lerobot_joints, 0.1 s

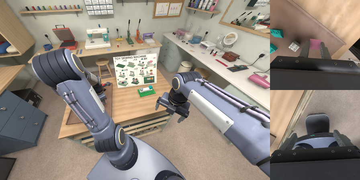R joints -78 24 -36 99 -1 75 44, 307 29 262, 0 0 -100, 0 -100 0, 110. L joints 36 7 -22 116 -13 41 -65, 230 493 78, 0 0 -100, -28 -96 0, 31. Torso joints 530. Base. Camera 36 46 691, 54 37 -75, 57 -82 0
{"right_j1.pos": -78.4, "right_j2.pos": 24.2, "right_j3.pos": -35.8, "right_j4.pos": 99.1, "right_j5.pos": -0.6, "right_j6.pos": 75.0, "right_j7.pos": 43.5, "right_grip.pos": 100, "left_j1.pos": 35.6, "left_j2.pos": 7.1, "left_j3.pos": -21.8, "left_j4.pos": 116.3, "left_j5.pos": -12.6, "left_j6.pos": 41.0, "left_j7.pos": -64.8, "left_grip.pos": 28, "t1.pos": 530.0, "forward.pos": 0.0, "left.pos": 0.0, "turn_left.pos": 0.0}

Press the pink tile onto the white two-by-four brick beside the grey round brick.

{"right_j1.pos": -78.4, "right_j2.pos": 24.2, "right_j3.pos": -35.8, "right_j4.pos": 99.1, "right_j5.pos": -0.6, "right_j6.pos": 75.0, "right_j7.pos": 43.5, "right_grip.pos": 100, "left_j1.pos": 29.1, "left_j2.pos": 9.4, "left_j3.pos": -18.5, "left_j4.pos": 115.2, "left_j5.pos": -15.8, "left_j6.pos": 42.4, "left_j7.pos": -56.0, "left_grip.pos": 0, "t1.pos": 530.0, "forward.pos": 0.0, "left.pos": 0.0, "turn_left.pos": 0.0}
